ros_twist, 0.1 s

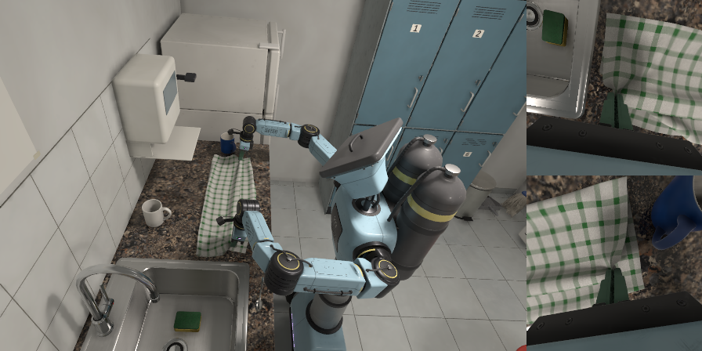R 491 -560 51, 18 -1 -98, 0 -100 1, 3. L 490 5 50, 24 0 -97, -3 -100 0, 3. Camera 453 773 1064, -5 -76 -65, -100 0 8

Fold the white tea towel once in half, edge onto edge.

right_twist: {linear: {x: 0.070, y: 0.011, z: 0.082}, angular: {x: -0.04, y: -0.29, z: -0.09}}
right_gripper: {position: 0.005}
left_twist: {linear: {x: 0.065, y: 0.010, z: 0.088}, angular: {x: -0.03, y: -0.25, z: -0.13}}
left_gripper: {position: 0.005}
